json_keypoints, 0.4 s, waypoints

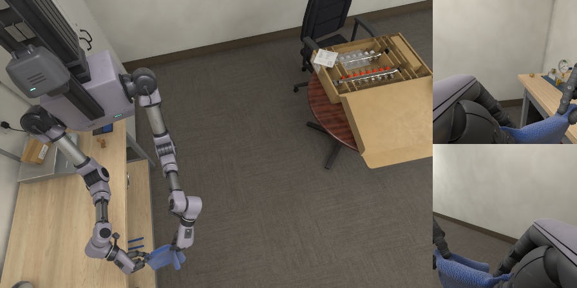R 645 -56 254, 4 65 -76, 98 12 15, 0, tips 12 35 125, 21 51 126, 5 45 63, -12 43 56, -28 40 51. L 641 63 255, 3 -66 -75, -98 13 -16, 0, tips 12 -40 126, 21 -58 128, 5 -44 67, -12 -41 59, -28 -39 54. Base. Camera 801 316 1386, -44 9 -89, 37 93 -9
{"right": {"points": [640.7, -134.2, 345.3, 635.2, -57.7, 252.4, 654.8, -55.3, 255.5], "thumb": [12.4, 34.5, 125.4], "index": [20.7, 50.9, 125.8], "middle": [5.0, 44.8, 62.7], "ring": [-11.8, 43.0, 55.7], "little": [-27.7, 40.0, 50.7]}, "left": {"points": [636.7, 142.1, 345.7, 630.8, 64.7, 253.6, 650.4, 62.1, 256.7], "thumb": [11.8, -39.7, 126.1], "index": [21.3, -57.7, 127.6], "middle": [5.0, -44.4, 66.7], "ring": [-11.6, -41.2, 59.2], "little": [-27.5, -39.4, 53.6]}, "base": [0.0, 0.0, 0.000]}

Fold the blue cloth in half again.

{"right": {"points": [641.0, -133.5, 345.6, 635.6, -56.9, 252.9, 655.2, -54.4, 255.9], "thumb": [16.4, 50.6, 119.5], "index": [20.1, 36.7, 119.8], "middle": [5.0, 44.6, 62.9], "ring": [-11.6, 42.5, 55.9], "little": [-27.3, 39.3, 51.4]}, "left": {"points": [637.1, 142.9, 346.2, 631.3, 65.6, 254.1, 650.9, 63.0, 257.2], "thumb": [15.3, -51.2, 123.0], "index": [20.3, -44.3, 123.4], "middle": [5.0, -44.5, 66.1], "ring": [-11.7, -41.2, 59.2], "little": [-27.8, -39.3, 53.0]}, "base": [54.6, 96.2, 0.130]}
